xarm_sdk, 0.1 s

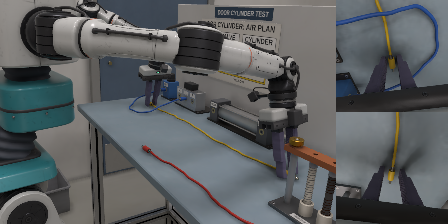R 500 -556 15, -2 -24 -97, 99 -11 0, 34. L 571 149 15, 3 24 -97, -99 12 0, 24. Base. Camera -211 -951 404, 59 75 -30, 79 -62 3
right.set_servo_cartesian([499.9, -555.7, 14.8, 179.8, 13.9, 83.9])
right.set_gripper_position(226)
left.set_servo_cartesian([571.4, 149.2, 14.8, 179.8, 13.8, -97.1])
left.set_gripper_position(157)
base.move(0.0, 0.0, 0.0)

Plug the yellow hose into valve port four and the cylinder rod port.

right.set_servo_cartesian([499.7, -555.9, 15.2, 179.8, 13.8, 83.9])
right.set_gripper_position(0)
left.set_servo_cartesian([571.4, 149.2, 14.8, 179.9, 13.8, -97.1])
left.set_gripper_position(0)
base.move(-0.1, 0.0, 0.0)
